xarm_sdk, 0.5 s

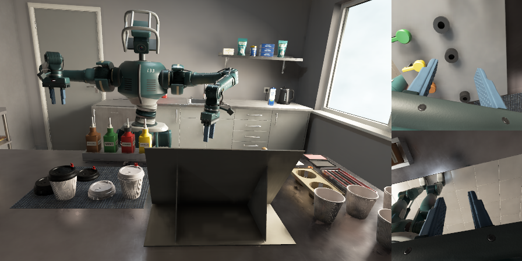R 278 -379 262, 0 0 -100, 1 -100 0, 36. L 464 368 153, 1 -4 -100, 88 -47 3, 58. Base. Camera 1460 233 467, -96 7 -27, 6 100 5
right.set_servo_cartesian([278.5, -379.1, 262.2, 180.0, 0.2, 0.5])
right.set_gripper_position(276)
left.set_servo_cartesian([464.1, 367.6, 153.4, 178.5, 2.0, 62.1])
left.set_gripper_position(451)
base.move(0.0, 0.0, 0.0)

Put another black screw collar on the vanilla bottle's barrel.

right.set_servo_cartesian([278.4, -379.2, 262.3, 180.0, 0.2, 0.5])
left.set_servo_cartesian([445.5, 422.1, 113.2, 180.2, -0.1, 89.0])
base.move(0.0, -0.2, 0.0)
